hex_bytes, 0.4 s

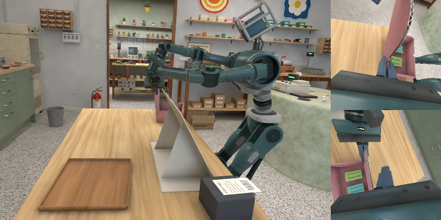R -86 163 1511, -39 82 -43, -91 -41 4, 0. L -43 261 1449, 8 69 72, 100 -7 -5, 3. Base. Camera 1244, 1 24 97, 100 -5 0

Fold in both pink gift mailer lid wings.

9435EA76D800800800FF9800800800800800800FF3800800800
